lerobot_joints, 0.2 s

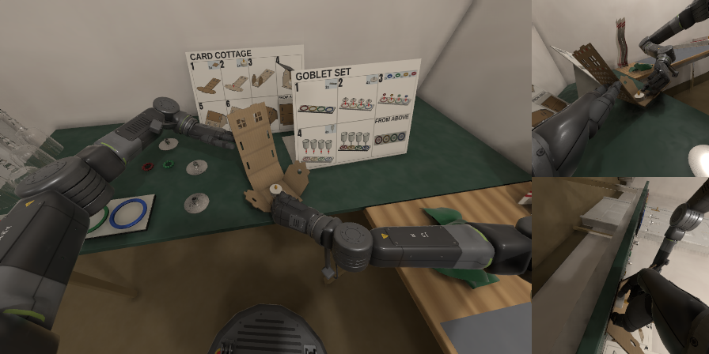R joints 77 47 -102 132 -13 -45 14, 457 -32 10, 88 8 -46, -6 100 6, 17, tips 11 23 124, 15 68 125, 7 43 73, -10 41 65, -22 39 59. L joints 86 31 -75 45 140 -90 -68, 570 156 58, -37 -39 -84, -13 92 -37, 30, tips 56 -103 75, 27 -143 97, 4 -153 102, -18 -144 98, -40 -122 87. Torso joints 176. Base. Head 3 40. Camera 163 4 472, 64 4 -77, 5 -100 -1
{"right_j1.pos": 76.9, "right_j2.pos": 46.6, "right_j3.pos": -101.6, "right_j4.pos": 131.9, "right_j5.pos": -13.0, "right_j6.pos": -44.5, "right_j7.pos": 14.0, "right_grip.pos": 18, "right_thumb_x.pos": 10.8, "right_thumb_y.pos": 23.0, "right_thumb_z.pos": 124.5, "right_index_x.pos": 14.6, "right_index_y.pos": 67.7, "right_index_z.pos": 125.2, "right_middle_x.pos": 6.6, "right_middle_y.pos": 43.1, "right_middle_z.pos": 72.6, "right_ring_x.pos": -9.5, "right_ring_y.pos": 40.5, "right_ring_z.pos": 64.5, "right_little_x.pos": -21.6, "right_little_y.pos": 39.4, "right_little_z.pos": 58.9, "left_j1.pos": 85.9, "left_j2.pos": 31.0, "left_j3.pos": -75.5, "left_j4.pos": 44.9, "left_j5.pos": 139.9, "left_j6.pos": -89.8, "left_j7.pos": -67.9, "left_grip.pos": 31, "left_thumb_x.pos": 55.8, "left_thumb_y.pos": -103.2, "left_thumb_z.pos": 75.0, "left_index_x.pos": 26.5, "left_index_y.pos": -143.3, "left_index_z.pos": 97.0, "left_middle_x.pos": 4.1, "left_middle_y.pos": -153.2, "left_middle_z.pos": 101.9, "left_ring_x.pos": -17.8, "left_ring_y.pos": -144.4, "left_ring_z.pos": 97.8, "left_little_x.pos": -39.6, "left_little_y.pos": -122.0, "left_little_z.pos": 86.6, "t1.pos": 176.2, "forward.pos": 0.0, "left.pos": 0.0, "turn_left.pos": 0.0, "pan.pos": 3.1, "tilt.pos": 40.1}

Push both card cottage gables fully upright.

{"right_j1.pos": 74.7, "right_j2.pos": 42.5, "right_j3.pos": -100.7, "right_j4.pos": 132.2, "right_j5.pos": -13.1, "right_j6.pos": -53.2, "right_j7.pos": 14.5, "right_grip.pos": 18, "right_thumb_x.pos": 15.0, "right_thumb_y.pos": 25.0, "right_thumb_z.pos": 123.8, "right_index_x.pos": 14.9, "right_index_y.pos": 69.3, "right_index_z.pos": 125.6, "right_middle_x.pos": 6.6, "right_middle_y.pos": 43.1, "right_middle_z.pos": 73.6, "right_ring_x.pos": -9.5, "right_ring_y.pos": 40.5, "right_ring_z.pos": 64.6, "right_little_x.pos": -21.5, "right_little_y.pos": 39.4, "right_little_z.pos": 59.0, "left_j1.pos": 86.4, "left_j2.pos": 29.3, "left_j3.pos": -75.4, "left_j4.pos": 41.7, "left_j5.pos": 139.6, "left_j6.pos": -91.0, "left_j7.pos": -68.7, "left_grip.pos": 31, "left_thumb_x.pos": 55.6, "left_thumb_y.pos": -103.2, "left_thumb_z.pos": 75.0, "left_index_x.pos": 26.4, "left_index_y.pos": -142.5, "left_index_z.pos": 97.4, "left_middle_x.pos": 4.0, "left_middle_y.pos": -153.2, "left_middle_z.pos": 101.9, "left_ring_x.pos": -18.0, "left_ring_y.pos": -144.4, "left_ring_z.pos": 97.6, "left_little_x.pos": -39.4, "left_little_y.pos": -122.9, "left_little_z.pos": 85.1, "t1.pos": 175.9, "forward.pos": -0.1, "left.pos": 0.2, "turn_left.pos": 0.0, "pan.pos": 3.1, "tilt.pos": 40.1}
